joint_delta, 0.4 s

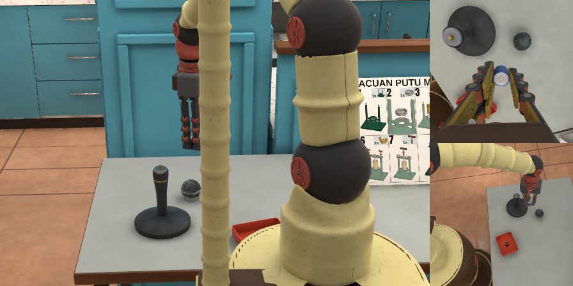R joints -26 11 31 91 0 46 -48, 536 241 205, 1 0 -100, 96 -27 1, 23. Torso joints 247. Camera -925 199 855, 91 -1 -41, -1 -100 0

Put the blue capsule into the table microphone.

R457483494509502517476490
